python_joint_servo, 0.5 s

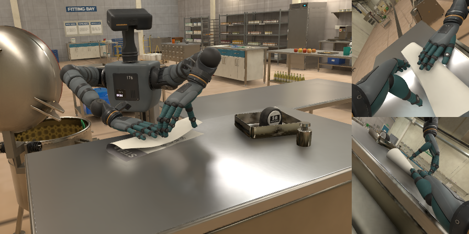R joints 104 -8 -124 64 -150 -11 -91, 495 257 1129, 12 48 -87, 29 82 49, 30, tips 55 104 75, 27 144 96, 5 154 102, -17 145 97, -39 121 88. L joints -56 130 48 41 146 -76 -56, 536 385 1222, -1 -2 -100, -77 64 -1, 96, tips 15 11 124, 21 -104 124, 4 -104 125, -13 -104 122, -28 -102 104. Torso joints 846. Camera 1368 670 1509, -91 -32 -28, -32 95 -4
right.servo_j([1.822, -0.145, -2.158, 1.109, -2.625, -0.187, -1.590])
right.gripper.move(0.030)
right.move_thumb(0.055, 0.104, 0.075)
right.move_index(0.027, 0.144, 0.096)
right.move_middle(0.005, 0.154, 0.102)
right.move_ring(-0.017, 0.145, 0.097)
right.move_little(-0.039, 0.121, 0.088)
left.servo_j([-0.979, 2.277, 0.845, 0.711, 2.551, -1.329, -0.986])
left.gripper.move(0.096)
left.move_thumb(0.015, 0.011, 0.124)
left.move_index(0.021, -0.104, 0.124)
left.move_middle(0.004, -0.104, 0.125)
left.move_ring(-0.013, -0.104, 0.122)
left.move_little(-0.028, -0.102, 0.104)
torso.move(0.846)

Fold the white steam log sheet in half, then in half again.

right.servo_j([1.782, -0.183, -2.163, 1.045, -2.625, -0.203, -1.594])
right.move_thumb(0.056, 0.103, 0.075)
right.move_index(0.027, 0.143, 0.096)
right.move_middle(0.005, 0.153, 0.102)
right.move_little(-0.039, 0.122, 0.086)
left.move_little(-0.028, -0.102, 0.103)
